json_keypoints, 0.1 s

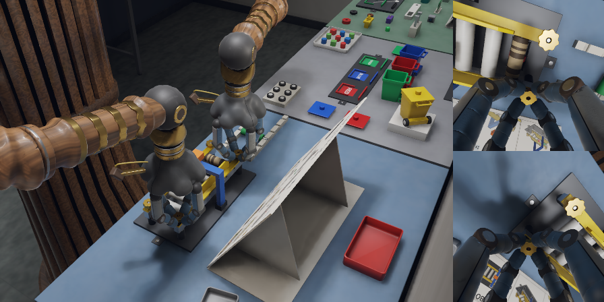R 438 -144 83, 0 -1 -100, 0 100 -1, 18, tips 0 -19 179, 19 1 179, 0 19 179, -19 0 179. L 436 112 83, 0 0 -100, -88 47 0, 19, tips 0 19 178, 19 0 178, 1 -20 178, -19 -1 178. Base. Camera 917 -655 827, -43 64 -63, 84 54 -3
{"right": {"points": [437.8, -143.0, 203.1, 438.1, -163.0, 83.3, 438.2, -124.5, 83.0], "thumb": [0.0, -19.1, 178.7], "index": [19.3, 0.6, 178.8], "middle": [-0.1, 18.9, 178.6], "ring": [-18.8, 0.1, 178.5]}, "left": {"points": [436.2, 112.3, 202.6, 418.4, 121.4, 82.7, 453.2, 103.1, 82.6], "thumb": [0.0, 19.3, 178.5], "index": [19.5, -0.2, 178.2], "middle": [1.3, -19.5, 177.8], "ring": [-19.4, -1.4, 178.2]}, "base": [0.0, 0.0, 0.000]}

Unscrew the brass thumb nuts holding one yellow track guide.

{"right": {"points": [438.2, -144.2, 203.5, 443.4, -154.4, 83.4, 432.7, -133.3, 83.5], "thumb": [0.0, -7.1, 172.4], "index": [1.0, -0.1, 168.7], "middle": [0.1, 3.0, 169.5], "ring": [-1.2, -0.3, 169.0]}, "left": {"points": [435.0, 111.5, 202.8, 422.8, 111.5, 82.8, 447.2, 111.2, 82.8], "thumb": [0.0, 7.6, 171.9], "index": [3.5, -2.5, 169.2], "middle": [-1.2, -3.4, 168.8], "ring": [-2.6, 1.4, 169.0]}, "base": [-0.1, 0.0, 0.000]}
